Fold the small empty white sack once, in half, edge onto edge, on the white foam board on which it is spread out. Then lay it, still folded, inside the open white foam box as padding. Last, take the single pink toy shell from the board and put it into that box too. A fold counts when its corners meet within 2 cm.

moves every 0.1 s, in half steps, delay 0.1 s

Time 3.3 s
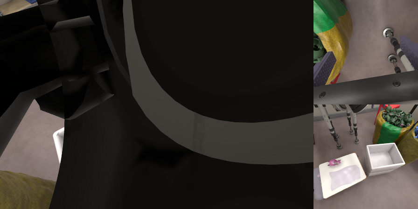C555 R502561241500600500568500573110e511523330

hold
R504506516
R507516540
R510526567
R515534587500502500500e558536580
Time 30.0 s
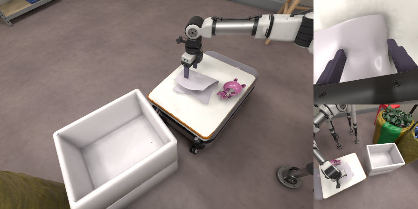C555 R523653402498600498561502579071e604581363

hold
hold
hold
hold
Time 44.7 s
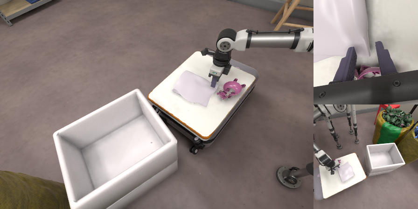C555 R550659387498600498555503584033e631584348

R497474506
R494466511
R492464512
R493470510
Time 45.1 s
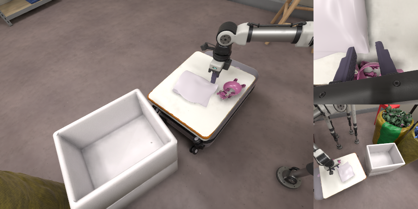C555 R549653388498600498555503584033e631581349

R494482505
R498494504
hold
hold
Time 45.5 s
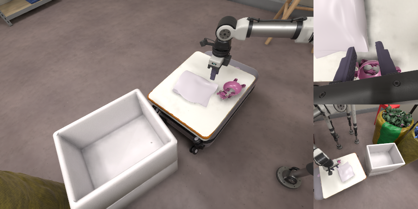C555 R548650389498600497555503584033e630580350

R482500513497502503503
R465500530491504505505
R449502545487506509500e446504533
R440502556485506511508e435506536
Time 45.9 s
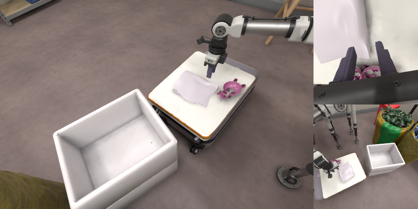C555 R544650394496600493556508582033e626581352

R435500560484506512500e424512535
R435504557484506512500e421512532
R444514549484506512500
R455522536484504512500
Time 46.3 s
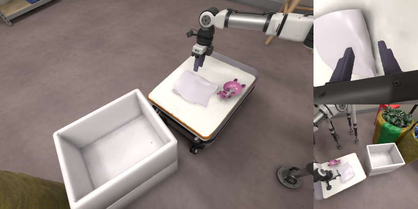C555 R530651406487597482559523578041e611582360

R467528523488502511500
R475532515491500508500
R484530504
R493528498499500501500
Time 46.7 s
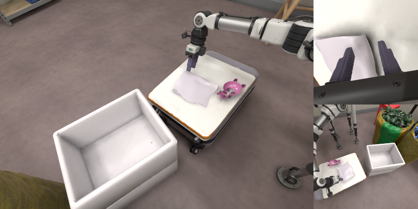C555 R523657410480594473557534574041e599587362

R496526496
R496524496
R497514497
hold
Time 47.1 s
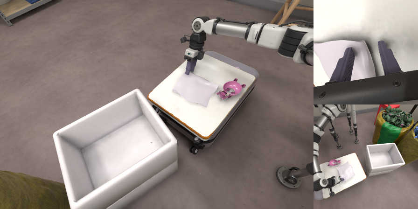C555 R522661410479594472557534574041e596590362

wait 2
R499500499500500500485
R496498496500500500470
R496498496
R496498496501500501500
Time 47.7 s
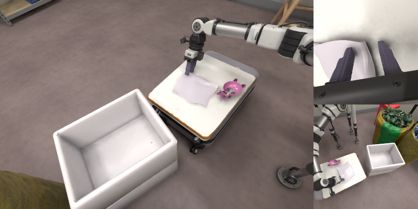C555 R522662409480594473557534574041e596590361

hold
hold
hold
hold
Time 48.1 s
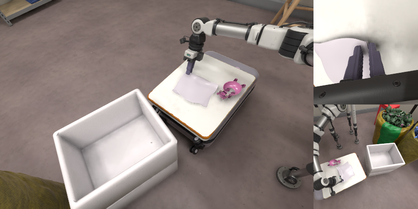C555 R521662408479594473557534575012e597590361

hold
R499502499501500499497
R499502499504500496494
R499502499506500495500
R499500499504500496500
R499500499503500497500
